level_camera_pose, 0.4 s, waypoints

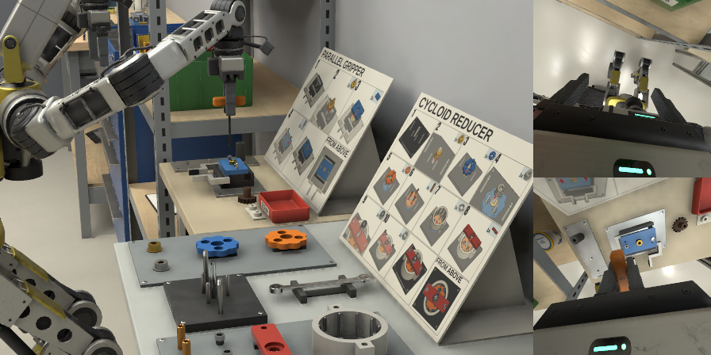R -85 425 1898, 0 100 0, 19 0 -98, 17. L -422 360 2204, 0 100 0, 38 0 -92, 110. Base. Camera 584, 0 29 96, 100 1 0
R479606725500600500519500402017 L395590801500600500538500408110 B500500500

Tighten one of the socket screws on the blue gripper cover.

R478609722500600500538500407000
